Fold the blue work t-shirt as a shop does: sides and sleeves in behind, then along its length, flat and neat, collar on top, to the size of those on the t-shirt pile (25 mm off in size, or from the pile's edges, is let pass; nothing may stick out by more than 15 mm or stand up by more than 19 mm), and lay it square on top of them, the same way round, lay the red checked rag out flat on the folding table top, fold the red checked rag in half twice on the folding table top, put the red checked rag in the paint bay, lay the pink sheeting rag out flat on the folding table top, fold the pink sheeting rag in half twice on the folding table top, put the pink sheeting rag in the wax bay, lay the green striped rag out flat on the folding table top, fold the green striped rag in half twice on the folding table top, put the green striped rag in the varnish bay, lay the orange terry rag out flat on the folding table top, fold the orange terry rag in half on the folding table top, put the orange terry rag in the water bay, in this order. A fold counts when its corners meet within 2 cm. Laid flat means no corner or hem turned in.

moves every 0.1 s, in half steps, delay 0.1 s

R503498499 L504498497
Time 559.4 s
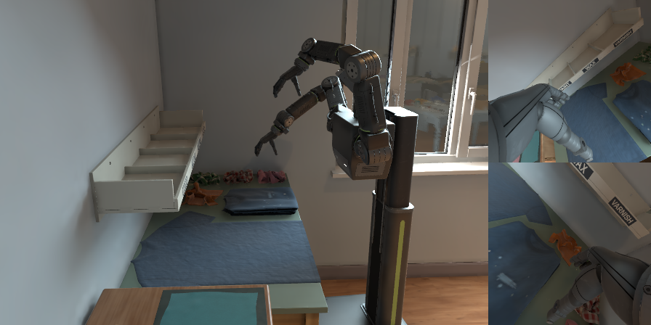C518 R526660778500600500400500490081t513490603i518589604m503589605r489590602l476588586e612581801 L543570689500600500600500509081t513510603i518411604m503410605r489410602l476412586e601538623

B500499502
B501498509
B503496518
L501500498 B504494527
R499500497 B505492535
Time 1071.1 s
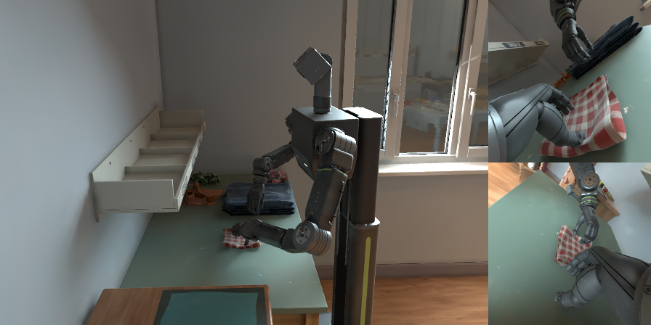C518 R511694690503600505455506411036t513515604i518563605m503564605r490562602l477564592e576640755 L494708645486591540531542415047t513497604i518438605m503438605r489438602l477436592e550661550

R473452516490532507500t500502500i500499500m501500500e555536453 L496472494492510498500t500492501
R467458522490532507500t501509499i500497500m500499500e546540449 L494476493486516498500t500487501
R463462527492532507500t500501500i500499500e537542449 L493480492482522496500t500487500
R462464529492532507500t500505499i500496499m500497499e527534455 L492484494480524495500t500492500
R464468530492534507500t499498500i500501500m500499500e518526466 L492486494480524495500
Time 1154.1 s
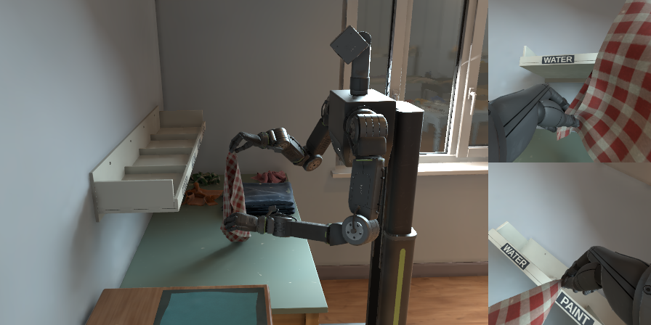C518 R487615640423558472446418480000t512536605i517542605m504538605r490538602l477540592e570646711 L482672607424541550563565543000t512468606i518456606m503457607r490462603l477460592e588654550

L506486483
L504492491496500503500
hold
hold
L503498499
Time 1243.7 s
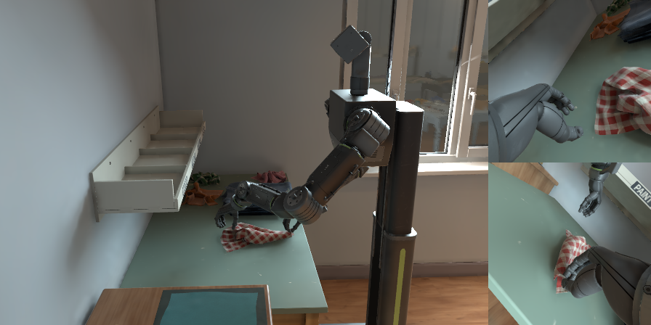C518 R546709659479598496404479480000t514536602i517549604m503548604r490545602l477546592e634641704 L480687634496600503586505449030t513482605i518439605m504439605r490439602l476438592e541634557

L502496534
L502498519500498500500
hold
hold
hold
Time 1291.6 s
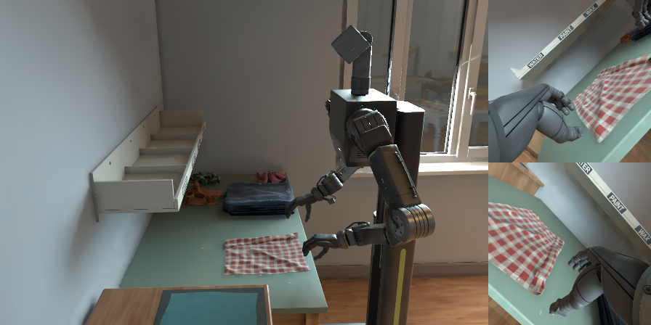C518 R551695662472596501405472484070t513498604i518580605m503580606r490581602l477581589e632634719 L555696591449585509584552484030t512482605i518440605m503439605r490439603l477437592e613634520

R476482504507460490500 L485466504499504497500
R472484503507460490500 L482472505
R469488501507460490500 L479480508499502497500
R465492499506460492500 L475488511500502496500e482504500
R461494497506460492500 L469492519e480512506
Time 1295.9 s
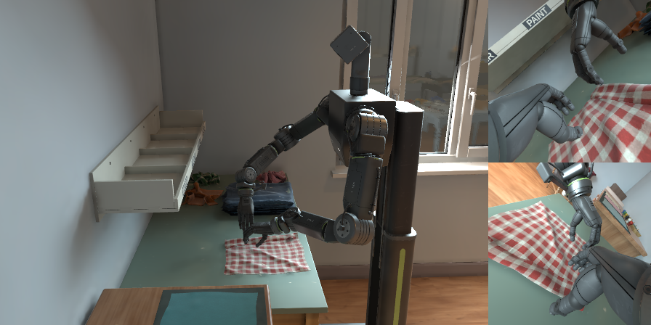C518 R501698651500600508500508400070t513498604i518580605m503580606r490581602l477581589e547624719 L503700619459590511587543477030t512482605i518440605m503440605r490439603l477437592e580651546

R508528488 L503526499
R509534485 L502534501
R509536485502500501500 L502538501501502498500
R509534485 L502536501
R508528488e495508482 L504530500
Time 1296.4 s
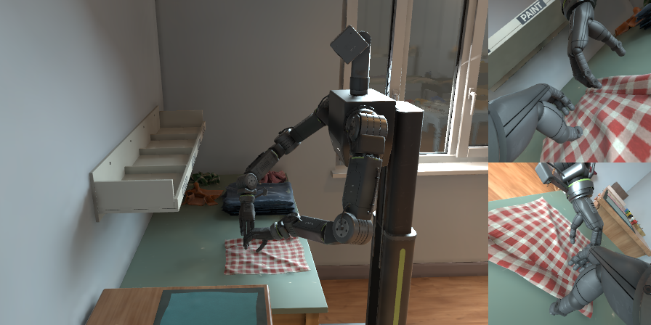C518 R503705648500600509500509400070t513498604i518580605m503580606r490581602l477581589e547628716 L503708619460591511588542476030t512482605i518440605m503440605r490439603l477437592e580652549

R506520492 L504522500
R505512494 L503514499
R504506497
R503502499
hold
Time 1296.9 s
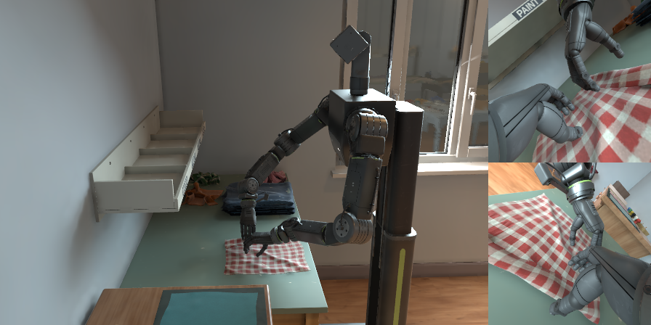C518 R504708647500600509500509400070t513498604i518580605m503580606r490581602l477581589e546629714 L504710619460591511588541476030t512482605i518440605m503440605r490439603l477437592e581653550

L502498501
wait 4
L503502499
L503506499
hold
L500506500
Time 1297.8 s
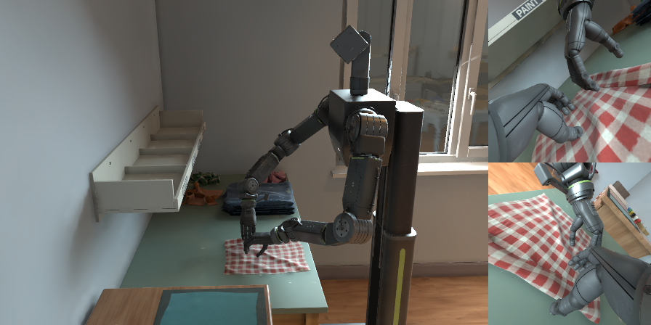C518 R504707647500600509500509400070t513498604i518580605m503580606r490581602l477581589e546629714 L504711620460591511588542476029t512481604i518440605m503440605r490439603l477437592e581653550

L500508500
L500506500
hold
hold
R501510498 Lt501504501
R500518496 Lt501505501
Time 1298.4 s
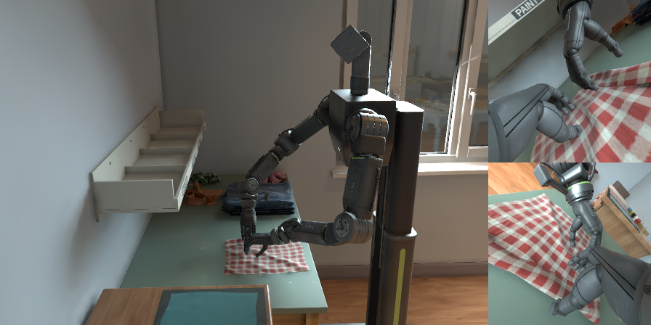C518 R504708647500600509500509400070t513498604i518580605m503580606r490581602l477581589e546629714 L504711620460591511588541476027t512479604i518440605m503440605r490439603l477437592e581653551

R500522500500498500500
R499520506 Lt501506501
R500512513
R500506520 Lt501507501
R501502522
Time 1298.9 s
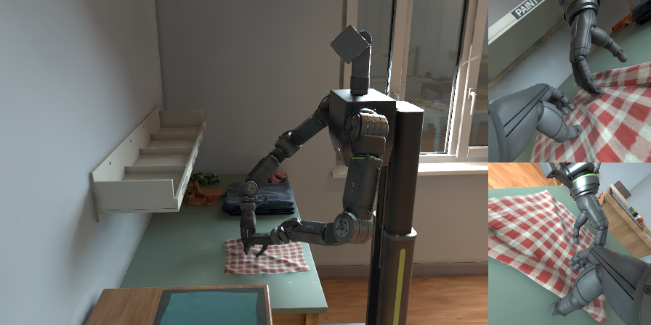C518 R503711648500600509501509400070t513498604i518580605m503580606r490581602l477581589e547630712 L504711620460591511588541476027t513480604i518440605m503440605r490439603l477437592e581653551

R500500524 Lt501508501
R501500522
R500500524 Lt501508501
R500500524 Lt501509501
R499500526
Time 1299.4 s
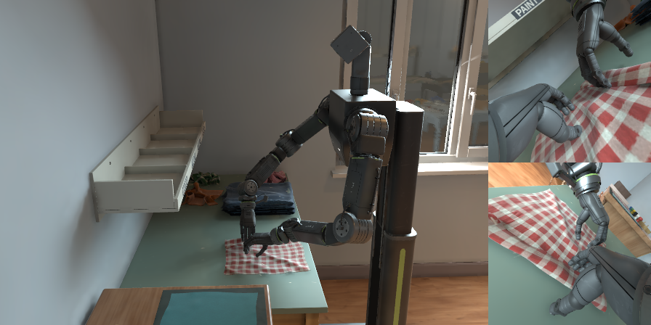C518 R503712653500600509501509400070t513498604i518580605m503580606r490581602l477581589e548630715 L503711620460591511588541476028t513480604i518440605m503440605r490439603l477437592e581653551

R498498523 Lt501509501
R498498523 Lt501510501
R501498522 L503502499
R501498522
R501498522 L503504499t501510501
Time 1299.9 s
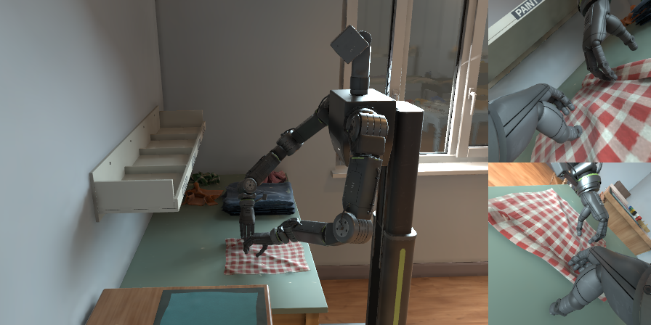C518 R502712658500600509501509400070t513498604i518580605m503580606r490581602l477581589e550629717 L503711620460591511588541476029t513481604i518440605m503440605r490439603l477437592e581653551

R501500522 Lt501510501
R502500525
R502500525
R500500524 Lt501511501
R501500522
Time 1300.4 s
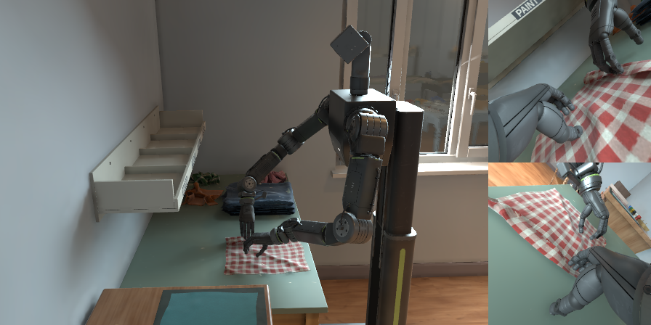C518 R502712664500600509501509400070t513498604i518580605m503580606r490581602l477581589e551628720 L503711620460591511588541476029t513481604i518440605m503440605r490439603l477437592e581653551

R501500522
R500498524
R500498524
R498500523 L503504499
R499500522 Lt501511501
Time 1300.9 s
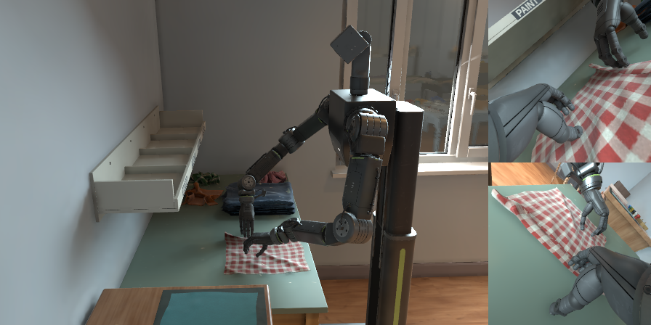C518 R502712668500600509501509400070t513498604i518580605m503580606r490581602l477581589e552628722 L503711620460591511588541476029t513481604i518440605m503440605r490439603l477437592e581653551

R499500522
R501500522 Lt501511501
R500500524
R500502524
R500500524
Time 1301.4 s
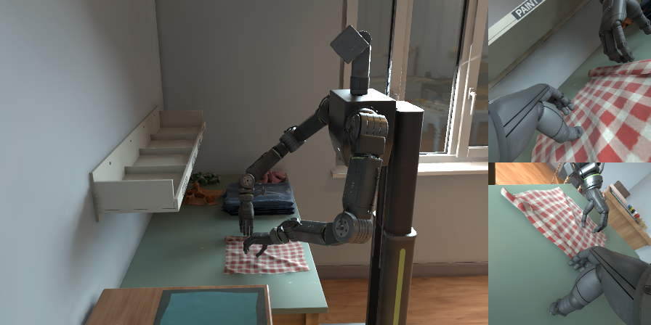C518 R502712673500600509501509400070t513498604i518580605m503580606r490581602l477581589e553627723 L503711620460591511588541476030t513482605i518440605m503440605r490439603l477437592e581653551

R501500522 Lt500511501
R499500522
R499500522 L503504499
R501500522
R501498522
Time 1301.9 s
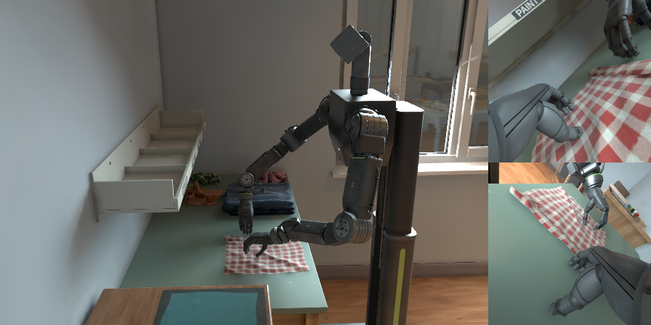C518 R501712679500600509501509400070t513498604i518580605m503580606r490581602l477581589e554627724 L503711620460591511588541476030t513482605i518440605m503440605r490439603l477437592e581653551

R501494522e499490511
R500484518m500500499 L504504497
R500470513
R503460508
R502456505
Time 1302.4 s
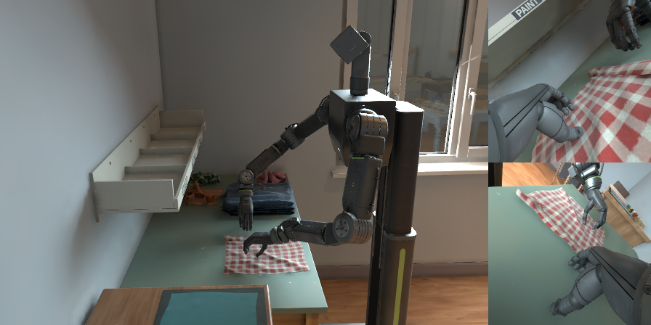C518 R501708682500600509501509400070t513498604i518580605m503580605r490581602l477581589e555624728 L503711620460591511588541476031t513483605i518440605m503440605r490439603l477437592e581653550

R502468501
R502482501 Lt500510500
Lt500509500
hold
hold
R504496491
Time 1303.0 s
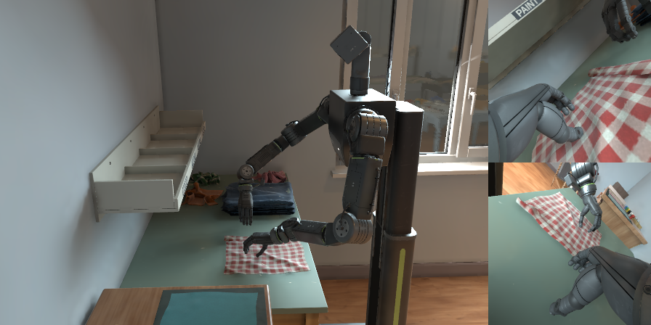C518 R501705682500600509501509400070t513498604i518580605m503580605r490581602l477581589e555622730 L503711620460591511588541476031t513483605i518440605m503440605r490439603l477437592e581653550

R508492484 Lt500508500
R514488474
R520486463
R525486450
R531486439498502499500 Lt500507501
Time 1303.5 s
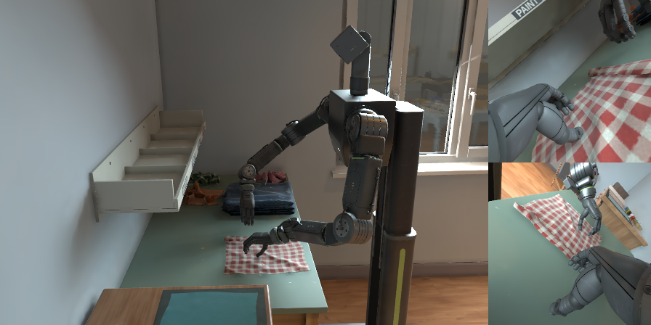C518 R504703677500600509501509400070t513498604i518580605m503580605r490581602l477581589e556621731 L503711620460591511588541476031t513483604i518440605m503440605r490439603l477437592e581653550

R533488434
R535494430 L503504499
R532500427
R532506427e486512478 Lt500507501
R529514428 Lt500506501
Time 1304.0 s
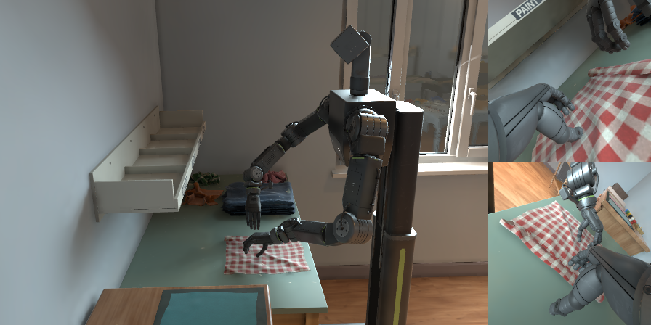C518 R510702663500600509500509400070t513498604i518580605m503580605r490581602l477581589e555623728 L503711620460591511588541476031t513483604i518440605m503440605r490439603l477437592e581653550

R524522434
R518534453
R510542474
R505540489
R502532496
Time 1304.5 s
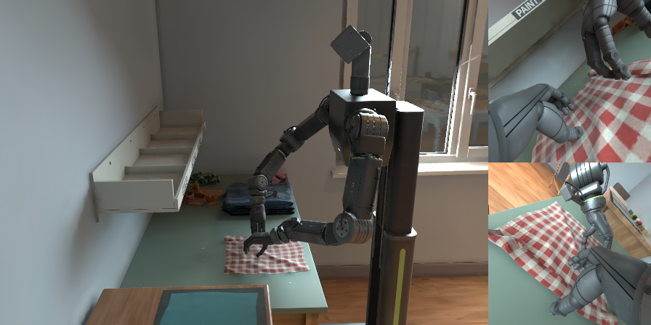C518 R514709654501600509500509400070t513498604i518580605m503580605r490581602l477581589e553628722 L503711620460591511588541476030t513483605i518440605m503440605r490439603l477437592e581653551

R503520499 Lt500506501
hold
hold
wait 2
R499500502 Lt500506500
R499502511501500503500
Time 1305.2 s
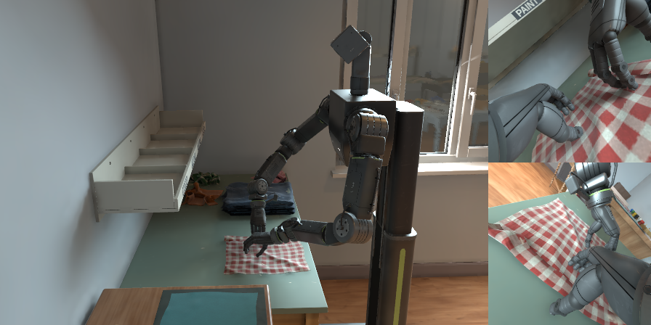C518 R514711654500600509500509400070t513498604i518580605m503580605r490581602l477581589e554629721 L504711620460591511588541476030t513482605i518440605m503440605r490439603l477437592e581653551

R499502517
R501502522
R501502522 Lt500505501
R502502523
R501500522
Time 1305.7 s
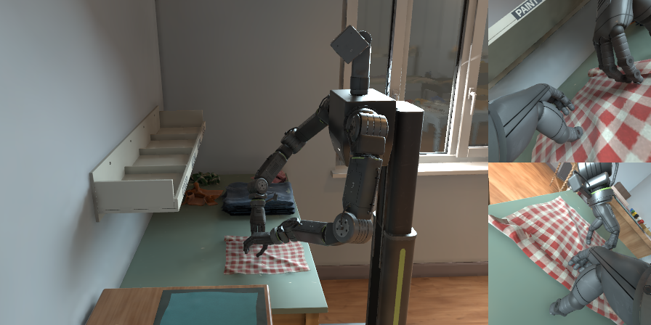C518 R514712659499600509500509400070t513498604i518580605m503580605r490581602l477581589e555628723 L504711620460591511588541476030t513482605i518440605m503440605r490439603l477437592e581653551

R501500522
R501502522
R502502523
R502502523
R502500523 Lt500505500
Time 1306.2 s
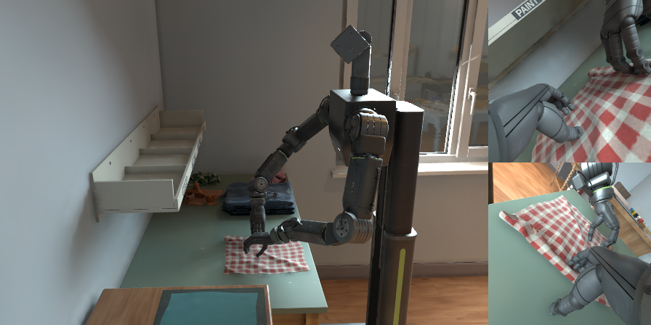C518 R514712663499600509500509400070t513498604i518580605m503581605r490581602l477581589e556628725 L504711620460591511588541476030t513482605i518440605m503440605r490439603l477437592e581653551

R501500522m500500501
R501502522
R502502525
R502502525 Lt500504501
R502502525m501495501
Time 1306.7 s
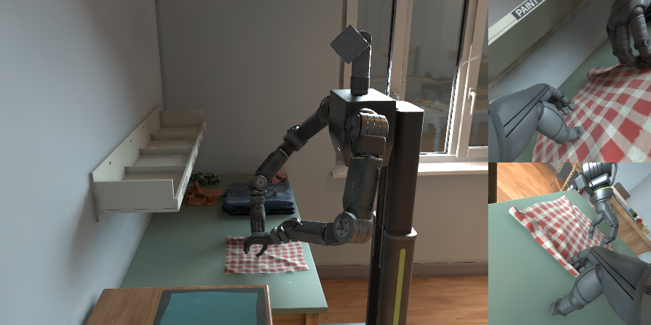C518 R513712668499600508500508400072t513498604i518580605m503585605r490581602l477581589e558627728 L504711620460591511588541476030t513482604i518440605m503440605r490439603l477437592e581653551

R502502525m501493501
R502502525
R503502526m500491500 L501504498
R503502526m500490500
R502500525m500492500 Lt498505500
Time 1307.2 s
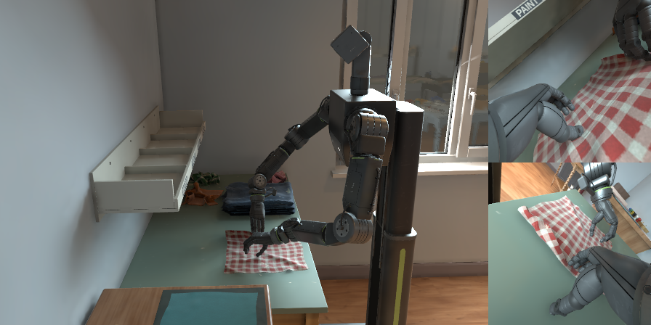C518 R514712673499600508500508400070t513498604i518581605m504580605r490581602l477581589e560626730 L504711620460591511588541476029t514481605i518440605m503440605r490439603l477437592e581653551

R502500525 Lt497505500
R502502525
R502502525 L501504498
R502502523 Lt496506501
R502500525 Lt496506501
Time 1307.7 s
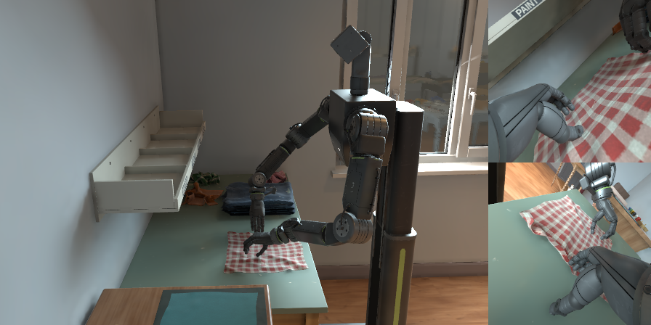C518 R514712677499600508500508400070t513498604i518582605m503578605r490581602l477581589e561625731 L504711620460591511588541476029t514481604i518440605m503440605r490439603l477437592e581653551

R502500525m500498500 Lt495506501
R502500525
R501500522m500502500
R500500518m500504500
hold
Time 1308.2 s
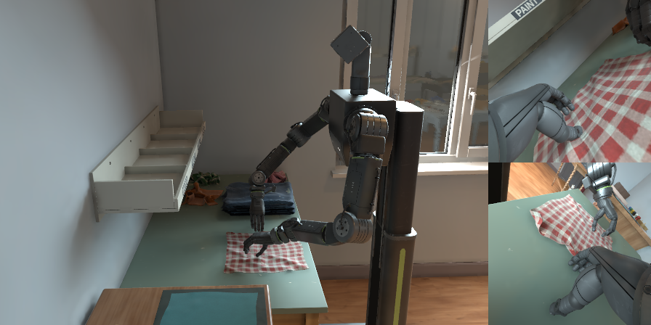C518 R514712683499600509500509400070t513498604i518581605m504579605r490581602l477581589e562624733 L504711620460591511588541476029t512481604i518440605m503440605r490439603l477437592e581653551

Lt497507500
Rm500501500
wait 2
R502488501
R502476501
R501464503
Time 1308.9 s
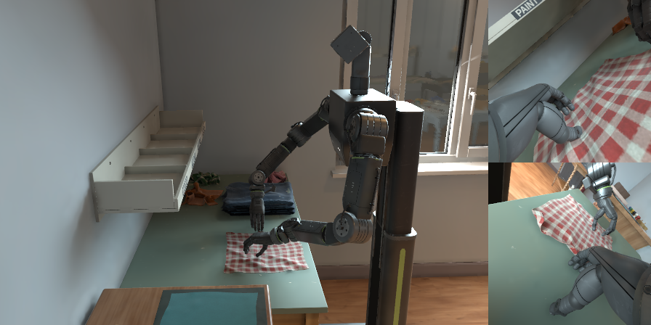C518 R514712684499600509500509400070t513498604i518581605m504581605r490581602l477581589e563623734 L503711620460591511588541476029t512481604i518440605m503440605r490439603l477437592e581653551

R501462503 Lt498507501
R499472502
R500484500
hold
hold
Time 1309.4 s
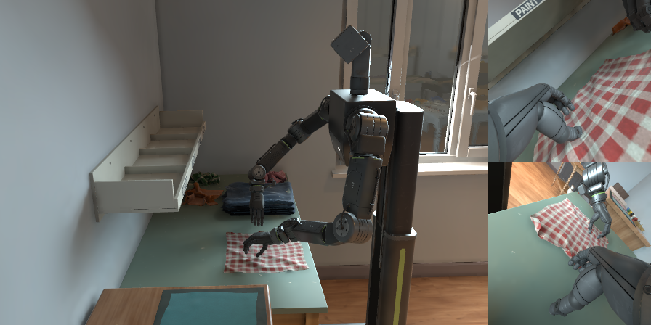C518 R513706684499600509500509400071t513498604i518581605m504581605r490581602l477581589e563620736 L503711620460591511588541476029t512481604i518440605m503440605r490439603l477437592e581653551

hold
hold
Lt498508501
hold
R502498496 Lt499508501
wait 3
R516498485500506500500t500503500i500497500m500497500r500496500l500498501
R532496473500514500500i500498500m500499500r500495500l500496502
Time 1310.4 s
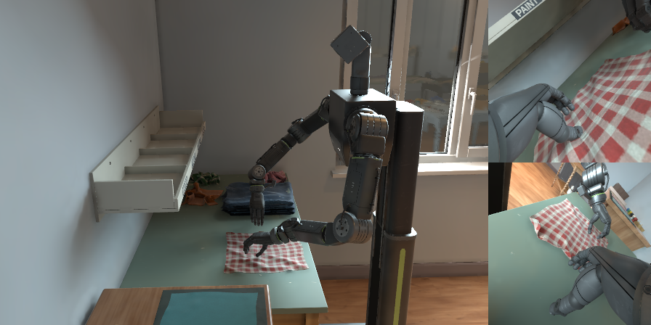C518 R514706684499600509499509400069t513498605i518580605m504581605r490581602l477581589e564620736 L503711620460591511588541476029t512481605i518440605m503440605r490439603l477437592e581653551

R546496464500520500500t500507501i500496501m500498500
R549496461500522500500t500503500i500497500m500496500 L504504497
R553496458500522500500t500504500i500497500m500498500
R553496458500522500500t500499499i500500499m500498500 Lt499509500
R552496456500522500500t500501500i500499500m500499500
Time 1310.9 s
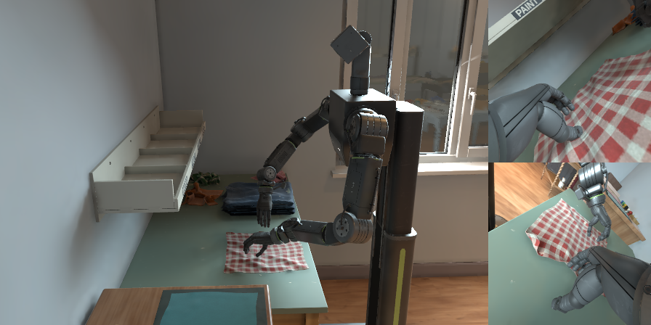C518 R524705676501600509484509402060t513504605i518575605m504577605r490577602l477577591e568619739 L503711620460591511588541476029t512481604i518440605m503440605r490439603l477437592e581653551

R552496456498522499500t500499500i500501500
R552496456498524499500i500499500
R551494457498524499500i500501500
R552496456500522500500i500499500 Lt499508501
R552496456500522500500i500501500
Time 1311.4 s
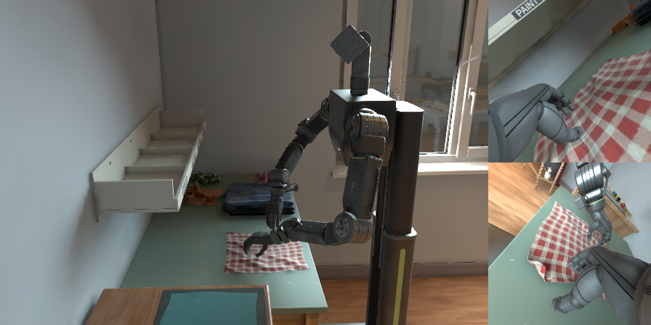C518 R535705667503600509467509406060t513503605i518576605m504576605r490576602l477577591e574622739 L503711620460591511588541476030t512482604i518440605m503440605r490439603l477437592e581653551

R552496456500522500500i500499500
R553496458500524500500i500501500
R552498460500522500500i499500500 L502506496t499507501
R547504465500522500500i500501500
R535522477i500499500 L501504498
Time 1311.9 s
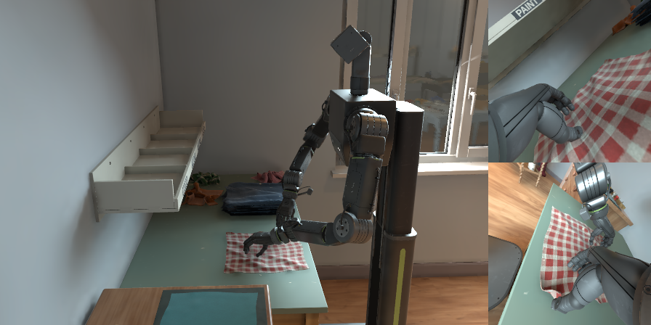C518 R545705659504600508454509412060t513503605i517576605m504576605r490576602l477577591e583629737 L504711620460591511588541476029t512482604i518440605m503440605r490439603l477437592e581653551

R520540490500508500500i501500500 L501504498
R513542501 Lt499508501
R509532509
R509518513
R509506518
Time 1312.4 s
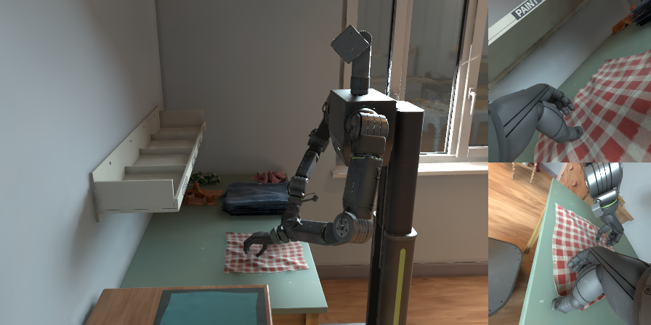C518 R548712660505600508451509413060t513503605i518576605m504576605r490576602l477577591e586631735 L503711620460591511588541476030t512482604i518440605m503440605r490439603l477437592e581653551

R511500518
R511498518
R511500518
R511500518
R513500519
